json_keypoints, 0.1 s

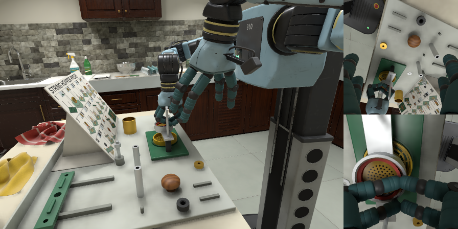R 378 6 90, 0 0 -100, -99 -17 0, 0, tips 18 -6 109, 19 5 109, -19 6 109, -19 -7 109. L 314 280 250, 13 -22 -97, 85 52 0, 112, tips 18 66 131, 19 -66 131, -19 -66 131, -19 66 131. Base. Camera 398 680 377, -3 -94 -34, -100 5 -4
{"right": {"points": [377.2, 5.9, 210.5, 387.4, 7.3, 90.5, 367.7, 4.0, 90.4], "thumb": [18.5, -6.0, 108.6], "index": [18.6, 5.0, 108.8], "middle": [-18.6, 6.3, 109.3], "ring": [-18.6, -6.9, 109.4]}, "left": {"points": [298.4, 306.3, 366.0, 370.7, 313.8, 250.1, 258.2, 245.3, 250.3], "thumb": [18.5, 66.2, 131.4], "index": [18.6, -65.9, 131.3], "middle": [-18.6, -65.8, 131.4], "ring": [-18.6, 65.9, 131.0]}, "base": [0.0, 0.0, 0.000]}

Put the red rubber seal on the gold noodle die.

{"right": {"points": [377.2, 5.9, 210.5, 394.4, 8.5, 90.6, 360.7, 2.8, 90.5], "thumb": [18.5, -16.0, 108.6], "index": [18.6, 16.0, 108.8], "middle": [-18.6, 16.1, 109.1], "ring": [-18.6, -15.8, 109.2]}, "left": {"points": [298.3, 306.1, 366.1, 370.7, 313.8, 250.2, 258.2, 245.3, 250.3], "thumb": [18.5, 66.1, 131.4], "index": [18.6, -65.1, 131.3], "middle": [-18.6, -65.1, 131.4], "ring": [-18.6, 65.2, 131.1]}, "base": [-0.1, 0.0, 0.000]}
